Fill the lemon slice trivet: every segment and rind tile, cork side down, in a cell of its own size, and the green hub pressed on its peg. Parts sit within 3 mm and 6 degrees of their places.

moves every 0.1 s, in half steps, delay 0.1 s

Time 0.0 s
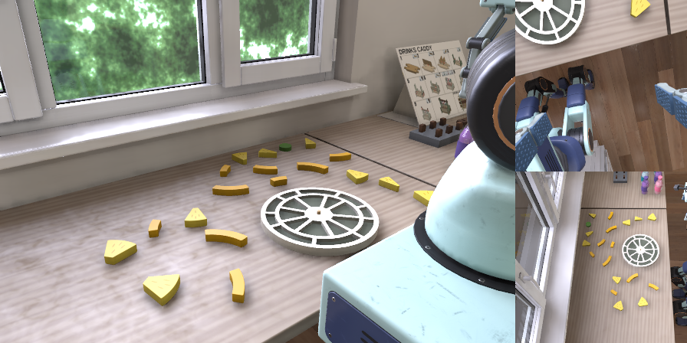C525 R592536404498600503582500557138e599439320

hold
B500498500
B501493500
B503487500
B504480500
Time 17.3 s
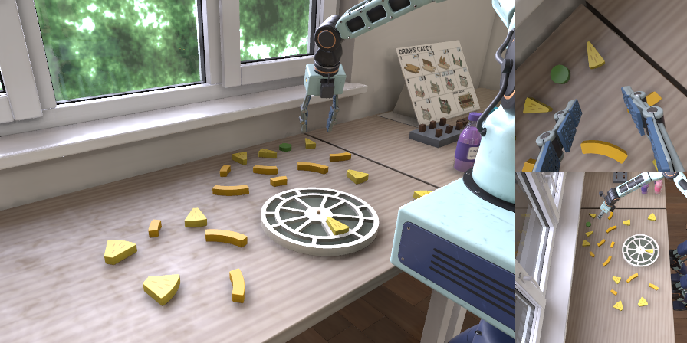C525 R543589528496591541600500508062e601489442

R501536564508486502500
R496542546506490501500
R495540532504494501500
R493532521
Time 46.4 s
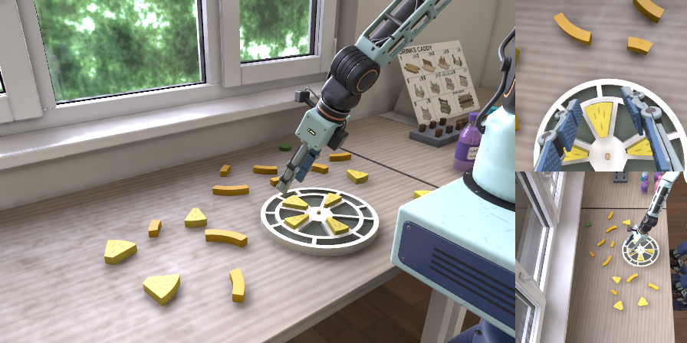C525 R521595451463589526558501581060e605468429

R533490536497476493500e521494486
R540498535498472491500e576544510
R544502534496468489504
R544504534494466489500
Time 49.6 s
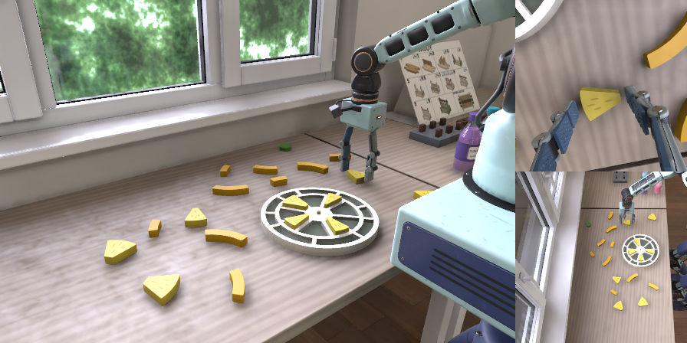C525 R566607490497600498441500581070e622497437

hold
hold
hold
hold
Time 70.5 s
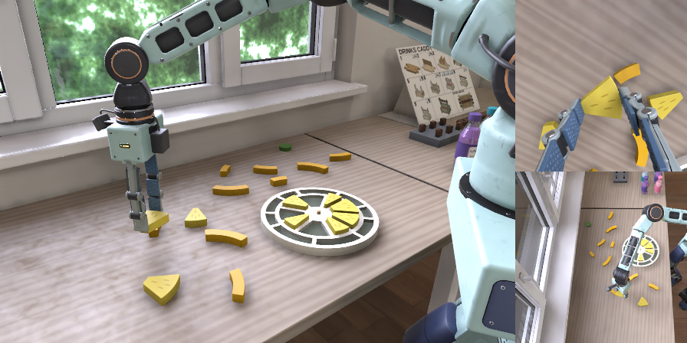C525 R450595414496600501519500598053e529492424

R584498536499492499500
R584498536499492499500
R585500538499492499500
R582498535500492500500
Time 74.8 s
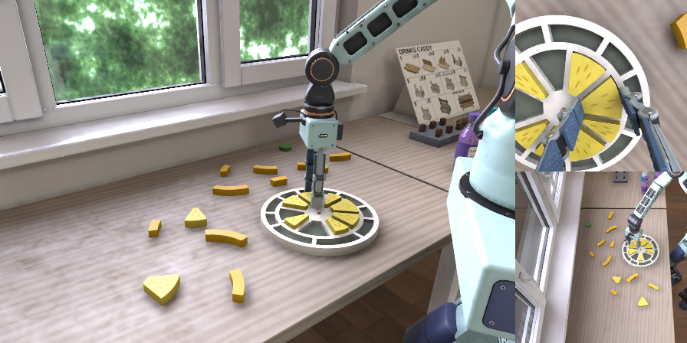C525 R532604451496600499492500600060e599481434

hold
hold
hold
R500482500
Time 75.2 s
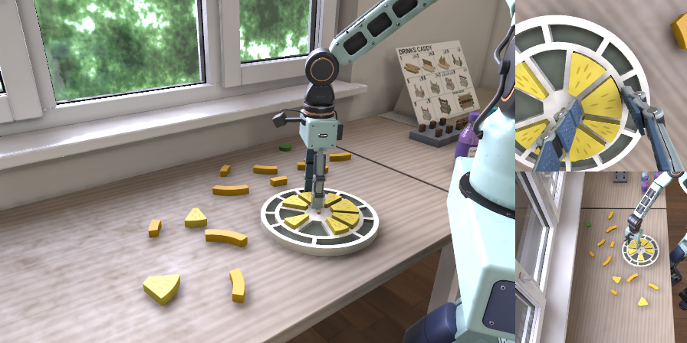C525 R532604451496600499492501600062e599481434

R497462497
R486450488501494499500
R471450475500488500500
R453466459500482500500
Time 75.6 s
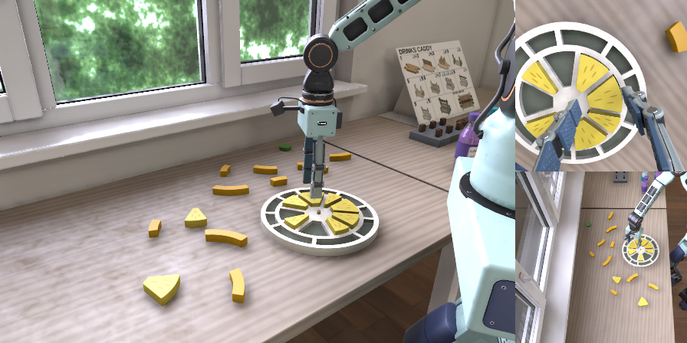C525 R530596449496600500489500599062e600477432

R439484444500476500500
R434498439499474499500
R435502437499472499500
R435504437500468500500
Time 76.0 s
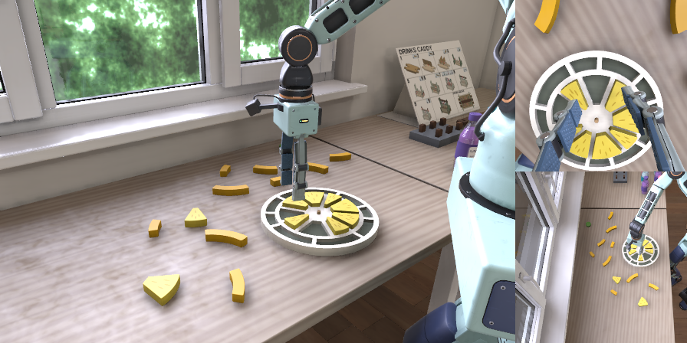C525 R517593437497600499472500596062e591475433

R433506437499466501503
R435506440499466501500
R434504439500466500508
R434504439500464500500
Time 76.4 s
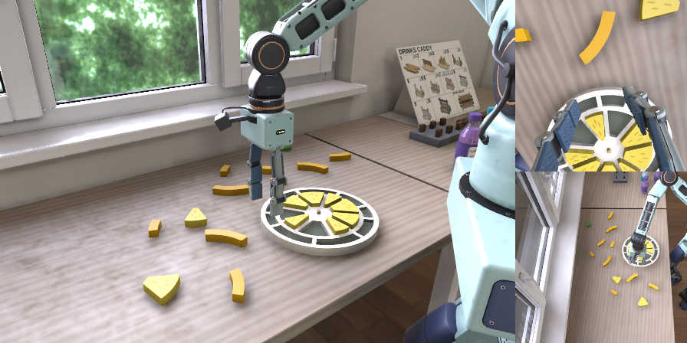C525 R503594423498600498448501585068e578477435

R435502440499464501500
R435504437499464501500
R437504439501466501500
R437504439501466501500
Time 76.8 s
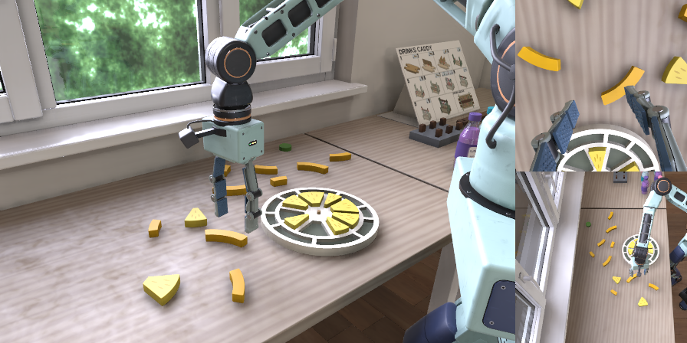C525 R488595410498600497427501568070e562481435

R435504440499468501500
R433506437499470501500
R434506436500472500500
R438504437500474500500
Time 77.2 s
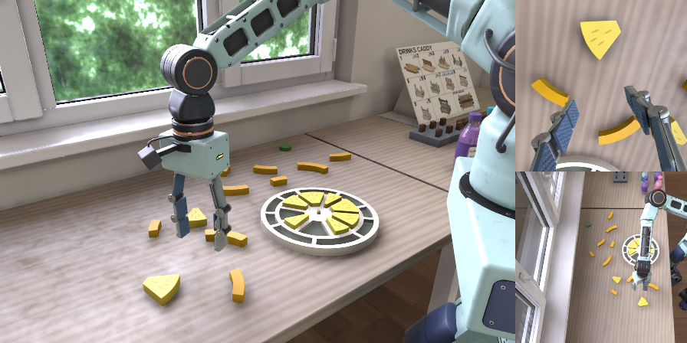C525 R474596396499600497412501548070e546486431

R441504440499476501500
R449514452500482503500
R459526462500488503500
R475532479501492501500
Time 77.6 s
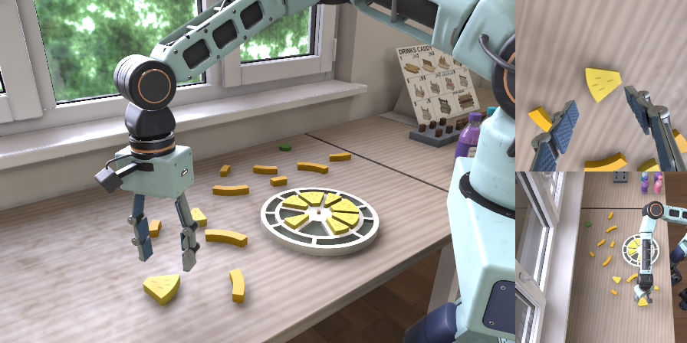C525 R462598384500600496406501534070e531491425

R489534494
R497530497499500501500
R501526499
R501518501
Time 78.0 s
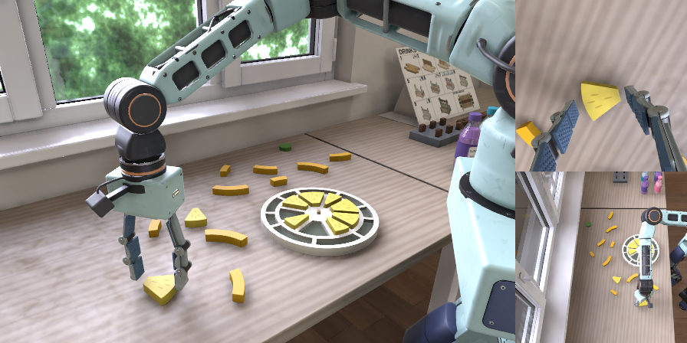C525 R459606382500600496405501532070e526497423

R500510500
R500506500
hold
hold
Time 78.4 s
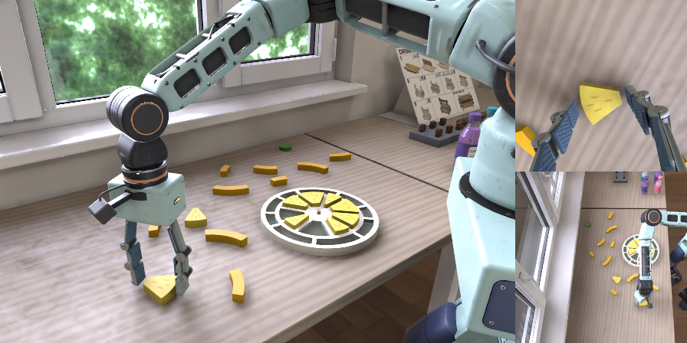C525 R459607382499600496405501532070e526498423

R501500499500500500477
hold
hold
hold
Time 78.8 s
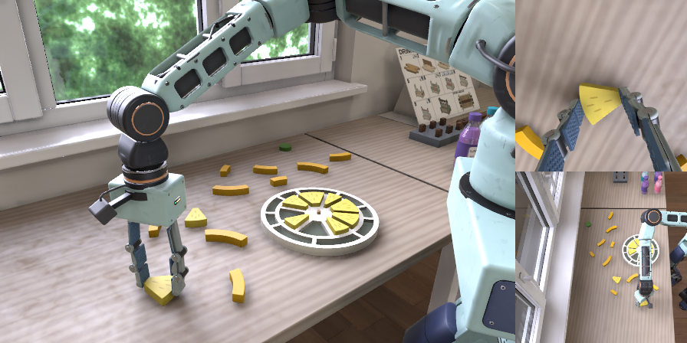C525 R459608382499600496405500532054e526498423

hold
R500500500500500500493
R500500500500500500504
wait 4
R497480500
R499462501
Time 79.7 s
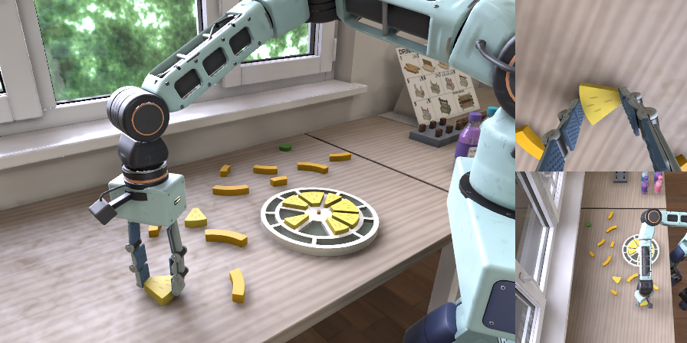C525 R459607382499600496405501532053e526498423

R511450509500508500500
R526448519500518500500
R546458528500526500500
R561478536500532500500
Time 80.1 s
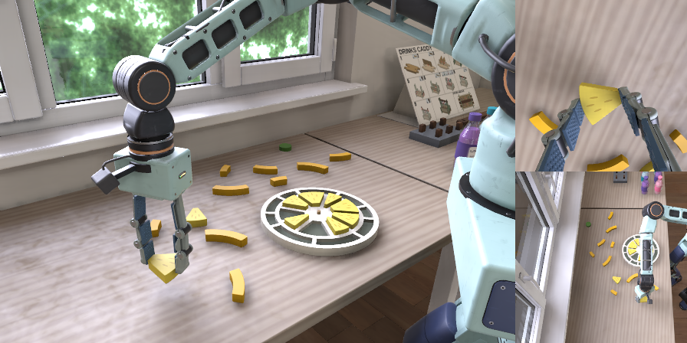C525 R463596385498600497408500540053e531491425

R563492534499536499500
R561496533499536499500
R557498531500536497500
R556500530500536497500
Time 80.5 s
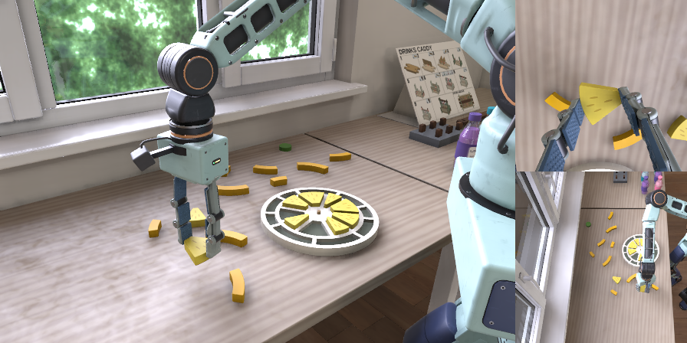C525 R477594392497600497422500563053e544484429

R553500530500536497500
R552500528500534500500
R549500528500534500500
R550500527500536500500
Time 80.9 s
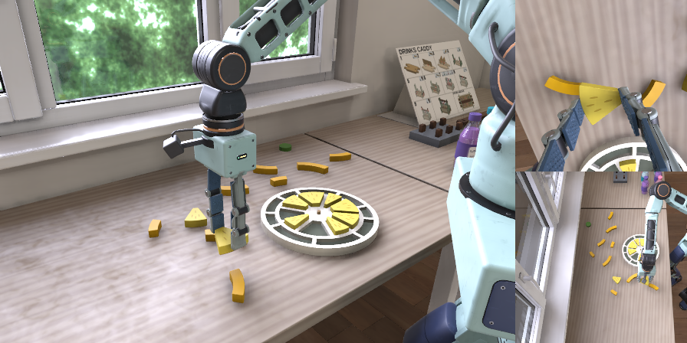C525 R488594399497600498442500582053e554478431

R549500528499536499500
R550500530499536499500
R550498530500534497500
R549498528501534499500
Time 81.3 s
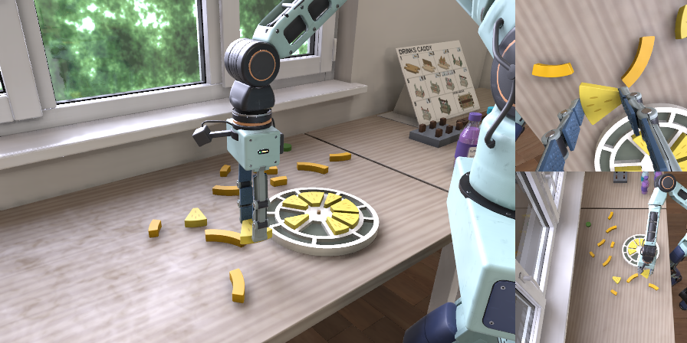C525 R499594405497600498467501594053e564474431

R550498530501536499500
R553498530500536500500
R556498533500536500500
R558500536500534500500
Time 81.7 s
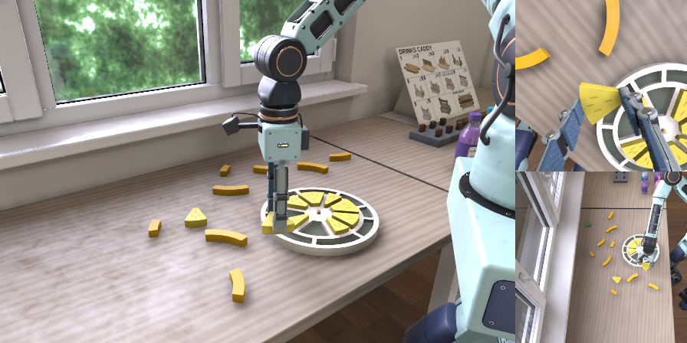C525 R511594412496600500494500600053e574469430

R563500537499534499500
R564500539500532500500
R557506534501526499500
R544512527501520499500
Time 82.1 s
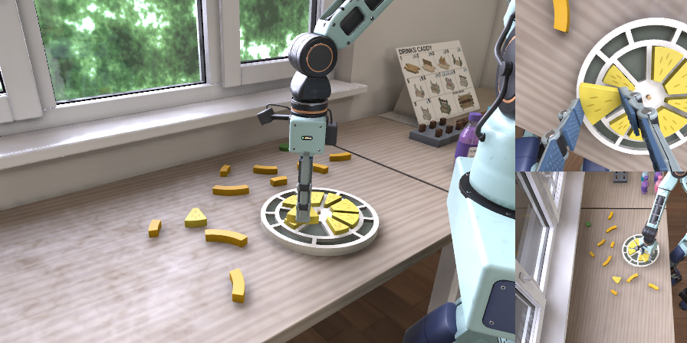C525 R524594420496600500518500598053e587465427

R529520516500512500500
R515524508500506500500
R504522502
R500516500
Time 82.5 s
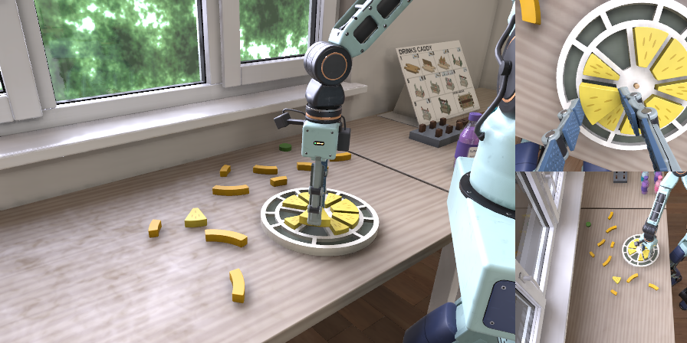C525 R530598423496600501527500596053e591466427

R501512499
R501510499
R499508499
R499506499
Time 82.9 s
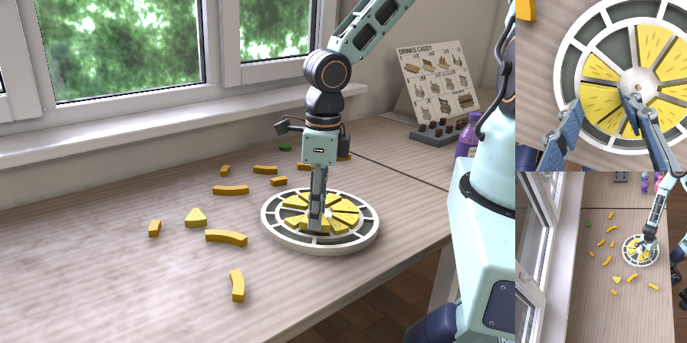C525 R530601423497600501526500596053e590468429

hold
hold
R500500500
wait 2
R500502500
R500504500500502500500
R501504499
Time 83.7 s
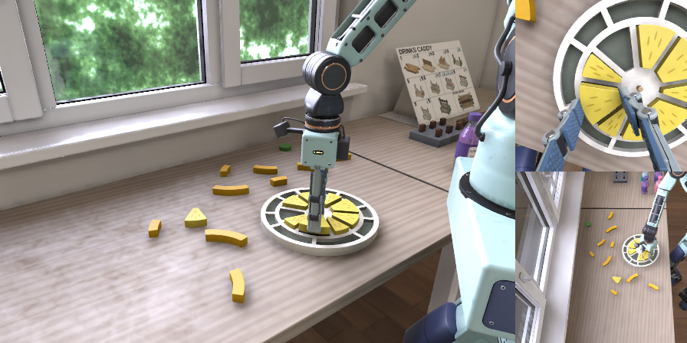C525 R530602423497600501526500596053e589469429

R501504499
R500506500
R499506501
R499506501
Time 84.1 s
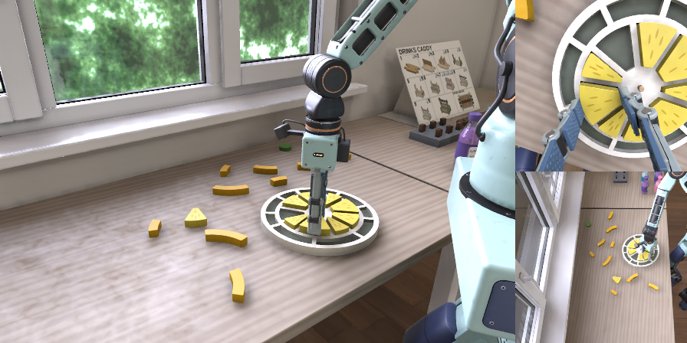C525 R530603423497600501527500596053e589470430

R500508500
hold
hold
hold
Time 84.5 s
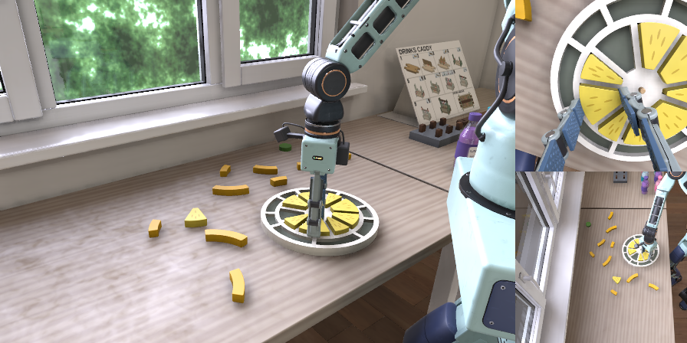C525 R530604423497600501527500596053e589471430

R500500500500500500514
R500500500500500500509
hold
hold
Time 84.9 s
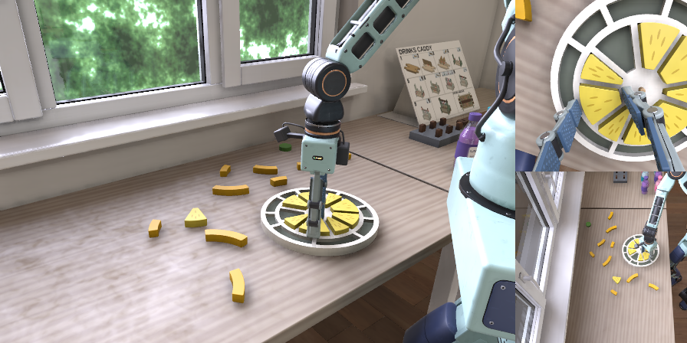C525 R530604423497600501527500596062e589471430

hold
hold
R501484499
R500466500
R487454504500496500500
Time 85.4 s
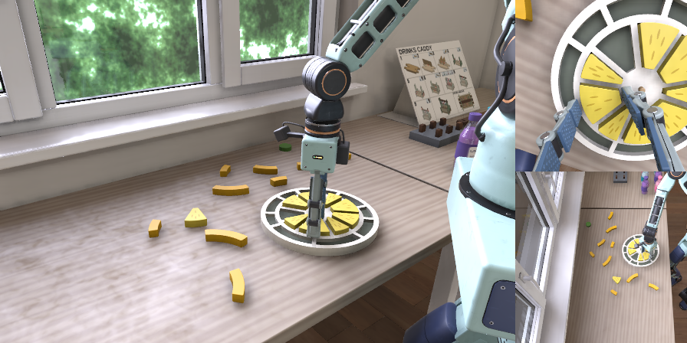C525 R530602423497600501527500596062e590468429

R469452508500492500500
R446466513500490500500
R427484516500488500500
R420498520499486499500
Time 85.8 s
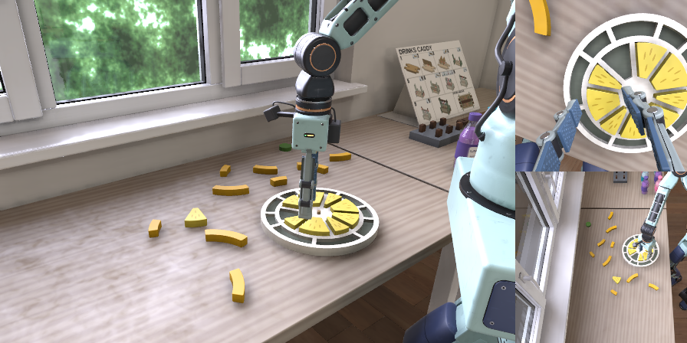C525 R521593425496600501521500598062e586468429

R419502522500486500504
R414502523501484501500
R412502520501482501504
R415504520500482500500
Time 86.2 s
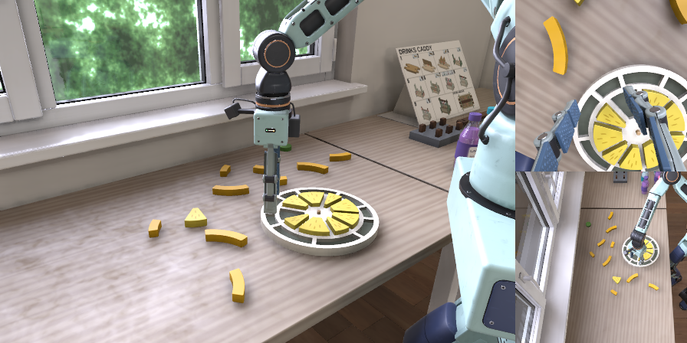C525 R505594429497600500511500599067e576474433

R415506520501484501500
R413508521500484503500
R416508522501484501500
R420506520501486501500
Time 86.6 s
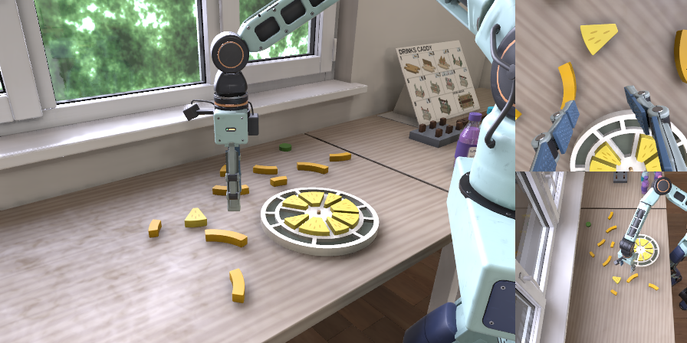C525 R486595433497600499498501600070e562483436

R423508518501488501500
R437518515501490501500
R453528511501494501500
R474532508501496501500
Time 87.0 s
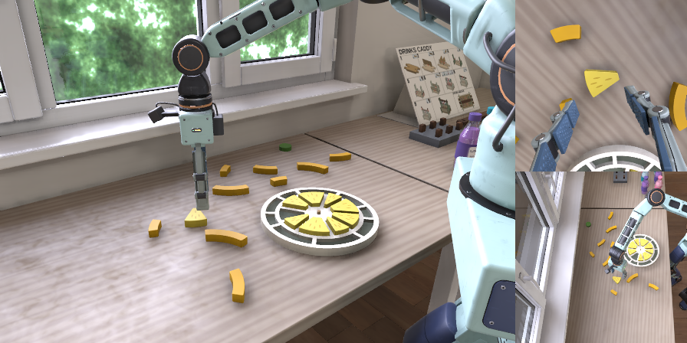C525 R470597437497600498488501599070e549492435

R490532504
R499530501
R501524501
R501520499
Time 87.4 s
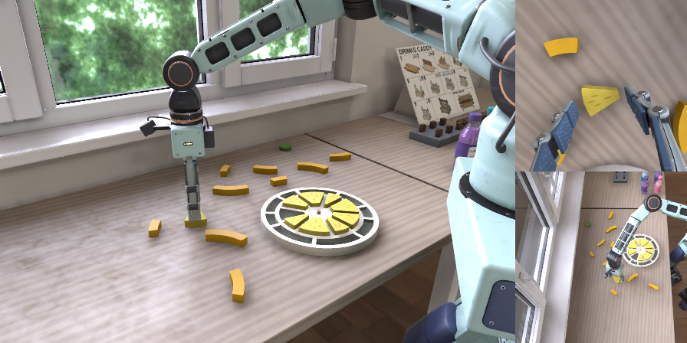C525 R466604438497600499487501599070e545498435

R501514499
hold
hold
R500500500501500501477
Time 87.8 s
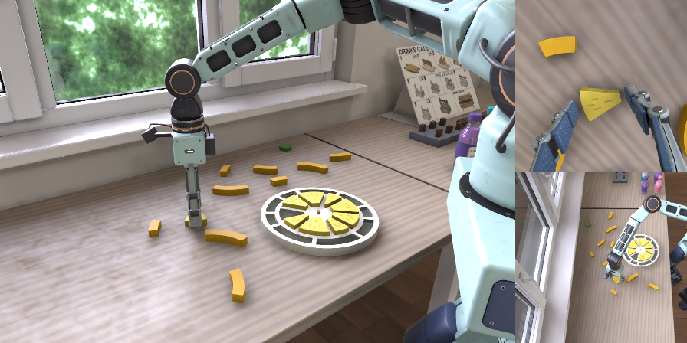C525 R466607438497600499487501599070e545499435

hold
hold
hold
hold
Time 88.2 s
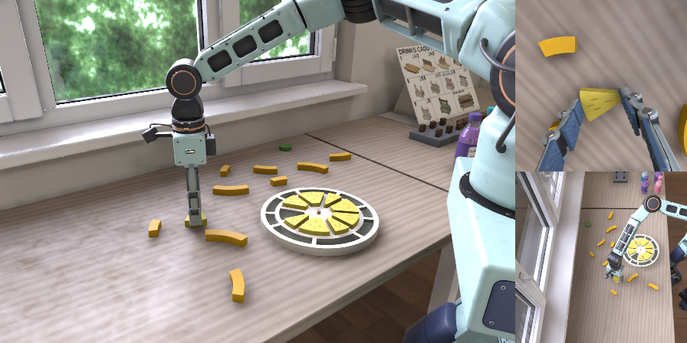C525 R466607438496600499487500599054e545499435

hold
R500500500500500500493
R500500500500500500504
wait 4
R500482500
R503462500500502500500
R513450499500514500500
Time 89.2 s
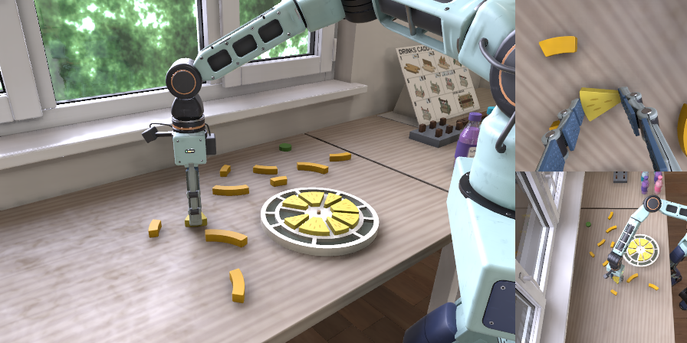C525 R466606438496600499487500599053e545498435

R524452499499528499500
R535464500499534499500
R544478500499536499500
R544490500500536500500
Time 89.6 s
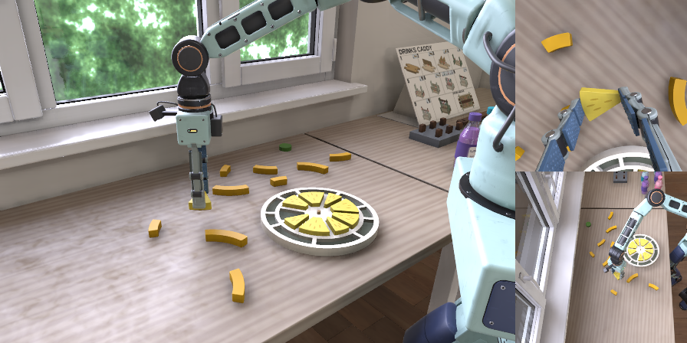C525 R472596438496600500508500600053e553488435

R542496498500538500500
R541498497499538499500
R535498497499536499500
R535500500499536499500
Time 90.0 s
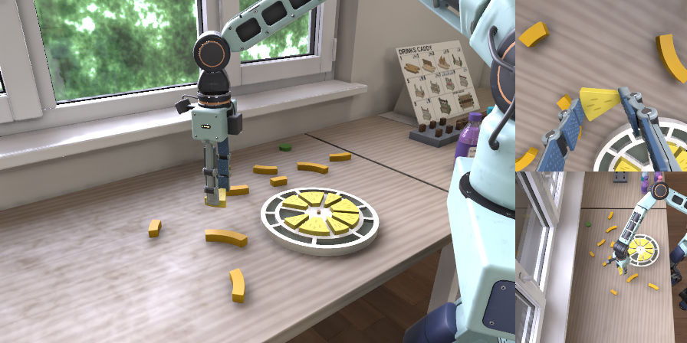C525 R481595437496600501533500595053e558484435

R534500501500536500500e520474492
R535498500500536500500
R535498500499536499500
R534498501499536499500
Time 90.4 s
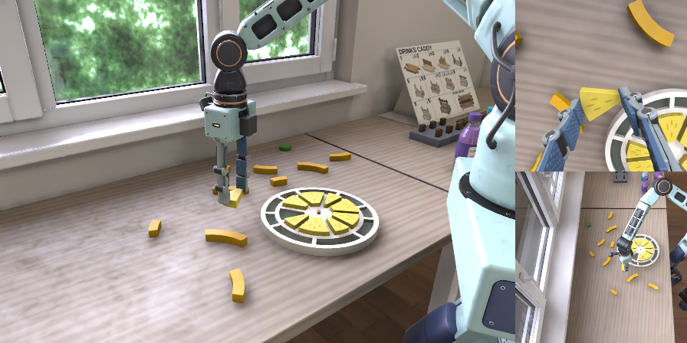C525 R488594437497600502557500582053e562478433

R533498500500536500500
R534498498500538500500
R534500498500538500500
R535500500500536500500
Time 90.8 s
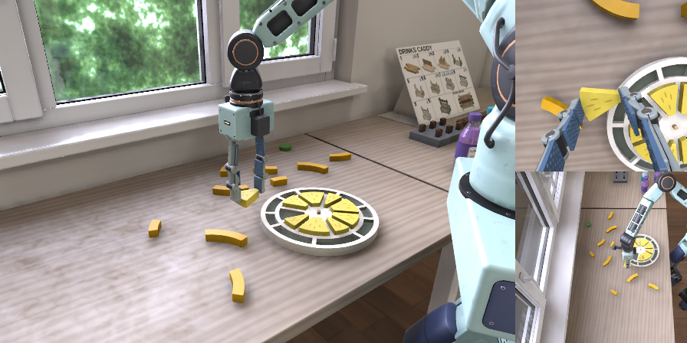C525 R496594437498600503578500562053e567473431

R537500498499536499500
R540500498500536500500
R540500498500536500500
R541498497500536500500
